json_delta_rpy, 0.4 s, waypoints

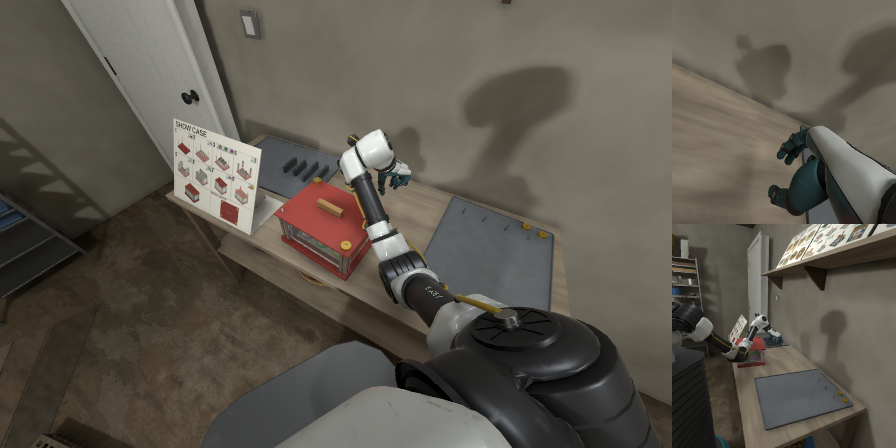R 510 -458 156, -1 -5 -100, 22 -97 4, 37, tips 15 21 124, 24 73 126, 6 72 125, -10 41 66, -21 39 59. Base. Camera 76 -41 637, 58 -30 -76, -45 -89 1

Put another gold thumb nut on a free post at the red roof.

{"arm": {"position": {"x": -5.3, "y": -7.0, "z": -4.1}, "rotation": {"roll": -0.1, "pitch": 0.1, "yaw": -0.1}, "grip": 0.39, "thumb": {"thumb_x": 0.1, "thumb_y": -0.3, "thumb_z": 0.0}, "index": {"index_x": 0.1, "index_y": 0.2, "index_z": 0.0}, "middle": {"middle_x": 0.0, "middle_y": 0.2, "middle_z": 0.1}, "ring": {"ring_x": 0.0, "ring_y": 0.1, "ring_z": -0.4}, "little": {"little_x": -0.4, "little_y": 0.3, "little_z": -0.6}}, "base": {"forward": 0.3, "left": 0.4, "turn_left": 0.0}}
